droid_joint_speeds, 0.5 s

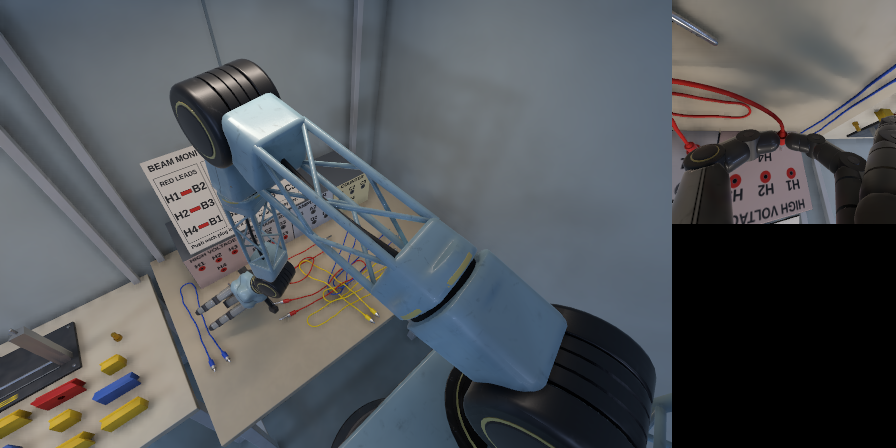R joints -10 70 -2 112 -18 -42 -74, 725 149 65, 58 28 -77, -25 96 17, 5, tips 0 -17 159, 30 123 159, 0 11 161, -30 126 155. Torso joints 816. Camera 142 217 952, 51 -42 -75, -64 -77 0

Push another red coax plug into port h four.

[-0.14, 0.09, -0.04, -0.27, 0.54, 0.20, 0.09, 1.00, 0.000, 0.000, 0.000, 0.000, 0.000, 0.000, 0.000, 0.000, 0.000, 0.000, 0.000, 0.000, 0.000]
